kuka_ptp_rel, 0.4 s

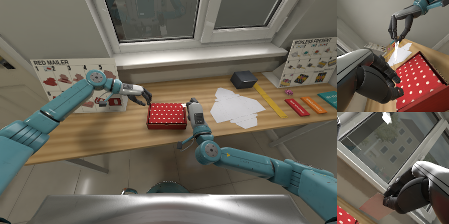R joints 33 36 -73 126 -58 -73 85, 481 -95 907, 82 7 -56, 56 4 83, 0, tips 16 39 124, 22 49 125, 5 51 124. L joints 57 39 -51 85 108 -61 -62, 522 112 877, 3 -37 -93, -11 92 -38, 10, tips 15 -34 125, 21 -59 126, 4 -59 125. Torso joints 264. Base. Head 0 54. Camera 158 0 1308, 58 0 -81, 0 -100 0

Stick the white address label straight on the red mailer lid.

R: PTP_REL {A1 5.10, A2 -21.01, A3 -0.82, A4 -11.99, A5 9.42, A6 -10.56, A7 -9.98}
R: SET_middle({middle_x 0.3, middle_y -1.1, middle_z -0.4})
L: PTP_REL {A1 4.35, A2 -7.85, A3 -1.28, A4 -12.02, A5 1.21, A6 -6.09, A7 -7.89}
L: GRIP(0.0)
L: SET_thumb({thumb_x 0.4, thumb_y -7.4, thumb_z -2.0})
L: SET_index({index_x -0.5, index_y 6.0, index_z -1.8})
L: SET_middle({middle_x 0.0, middle_y 3.0, middle_z -1.2})
